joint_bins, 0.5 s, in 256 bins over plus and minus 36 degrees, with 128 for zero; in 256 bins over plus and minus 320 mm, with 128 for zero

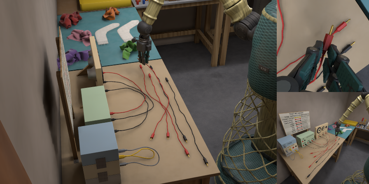R joints 161 37 -36 118 -44 -27 76, 465 -661 98, 0 -8 -100, -99 -11 1, 13. Torso joints 621. Base. Camera 1555 804 1193, -47 -66 -59, -80 60 -3

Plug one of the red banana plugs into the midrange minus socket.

116 158 167 94 100 101 50 0 128 128 128 128
